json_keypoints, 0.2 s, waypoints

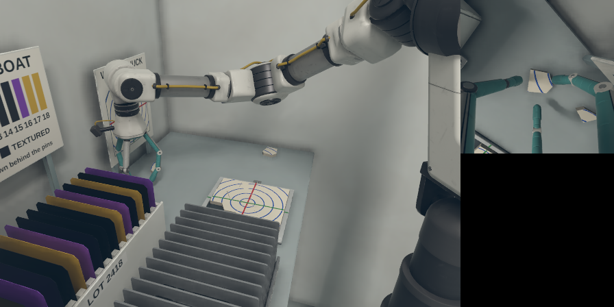R 525 -504 840, -1 0 -100, -28 -96 1, 57, tips 0 -35 199, 30 17 199, -30 17 200. Base. Camera 458 304 1337, -21 -86 -47, -97 23 1
{"arm": {"points": [527.0, -503.7, 960.5, 536.1, -467.0, 840.3, 514.4, -540.7, 840.7], "thumb": [0.0, -34.5, 199.5], "index": [30.5, 17.2, 199.2], "middle": [-30.4, 17.3, 199.8]}, "base": [0.0, 0.0, 0.000]}

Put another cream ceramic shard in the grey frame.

{"arm": {"points": [531.1, -505.6, 954.6, 541.2, -469.4, 834.3, 519.7, -543.1, 834.8], "index": [29.8, 17.0, 199.7], "middle": [-30.6, 17.5, 199.9]}, "base": [0.0, 0.2, 0.000]}
